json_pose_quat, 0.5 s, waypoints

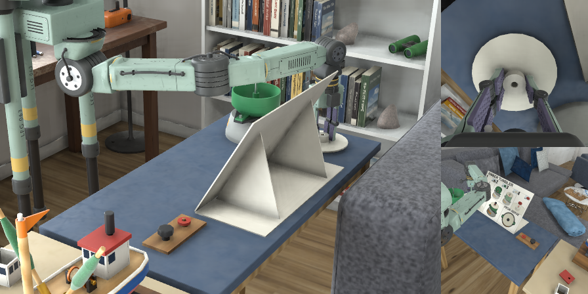R 750 399 30, 0 0 -100, -50 -87 0, 34. Base. Camera 1509 -1378 862, -48 77 -42, 85 53 1
{"arm": {"position": [0.750, 0.399, 0.030], "rotation": [0.002, -0.966, 0.260, 0.001], "gripper": 0.034}, "base": [0.000, 0.000, 0.000]}

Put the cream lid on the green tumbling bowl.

{"arm": {"position": [0.750, 0.399, 0.042], "gripper": 0.000}}
